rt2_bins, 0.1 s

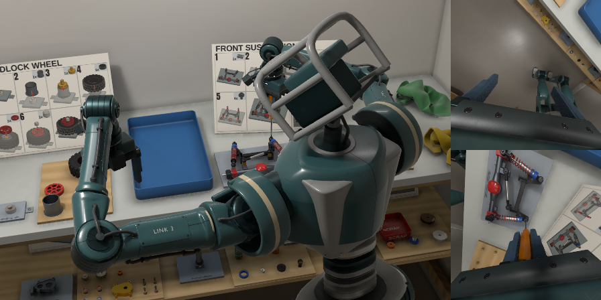R 533 -273 158, -1 0 -100, 100 8 -1, 20. L 339 372 308, 0 0 -100, 0 -100 0, 110. Base. Camera -733 849 1213, 65 -49 -58, -61 -79 -3

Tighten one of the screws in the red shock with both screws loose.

0 128 128 128 127 127 85 220 128 128 128 128 128 128 0 128 128 128
